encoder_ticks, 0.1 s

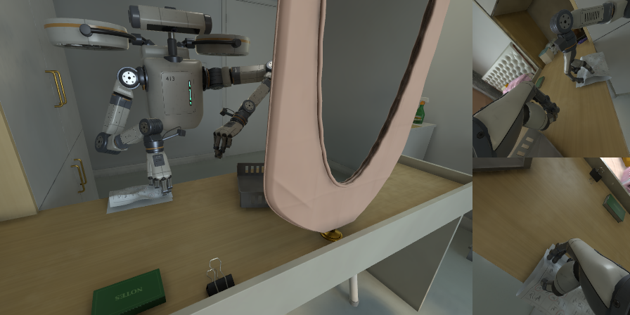R joints 5 25 -26 126 20 -105 34, 308 -130 36, -40 -2 -91, 91 5 -40, 41, tips 15 20 124, 24 75 125, 6 76 125, -10 40 66, -21 39 59. L joints 111 62 -143 130 31 -5 47, 350 76 140, 13 -27 -96, -43 85 -30, 0, tips 14 -40 123, 24 -47 125, 6 -49 124, -10 -42 60, -21 -40 54. Torso joints 562. Camera 1089 -229 438, -83 43 -36, 45 89 2
2105,2337,1754,3480,2279,851,2430,41,15,20,124,24,75,125,6,76,125,-10,40,66,-21,39,59,3315,2755,420,3529,2398,1988,2579,0,14,-40,123,24,-47,125,6,-49,124,-10,-42,60,-21,-40,54,562

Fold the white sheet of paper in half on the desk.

2094,2341,1750,3470,2271,879,2424,41,15,19,125,24,75,126,6,75,125,-9,40,66,-21,39,60,3315,2755,420,3529,2398,1988,2579,0,14,-43,123,24,-51,125,6,-48,124,-10,-42,60,-21,-40,54,562
